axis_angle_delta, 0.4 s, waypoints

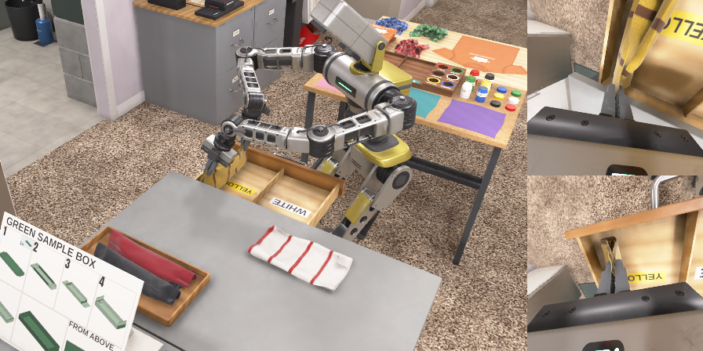R 415 -163 834, 8 -15 -99, -52 84 -17, 4. L 607 -60 848, 32 -23 -92, -49 79 -37, 4. Base. Camera 1214 1327 1952, -41 -69 -59, -88 48 5

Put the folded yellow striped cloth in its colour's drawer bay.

right position: -3.3 5.5 -4.6; rotation: -0.63 -0.78 0.00 1.1; gripper: 0.5
left position: -4.2 6.9 -5.1; rotation: 0.86 0.51 0.02 4.8; gripper: 0.6
base: 0.0 0.0 0.0
